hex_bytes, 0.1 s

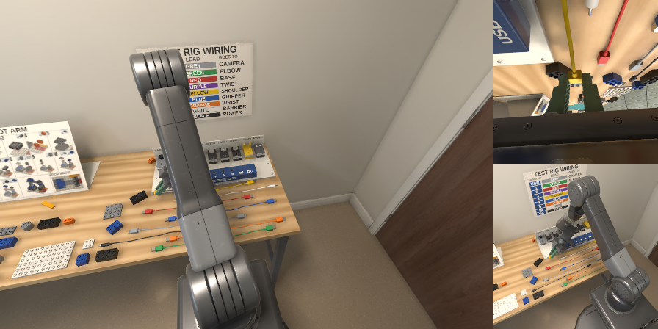R -355 689 559, -67 72 -19, 26 0 -96, 16. Base. Head -12 44. Camera 755, 0 70 72, 100 0 0

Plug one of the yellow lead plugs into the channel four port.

8737E070F7F298F822FFF800800800800800
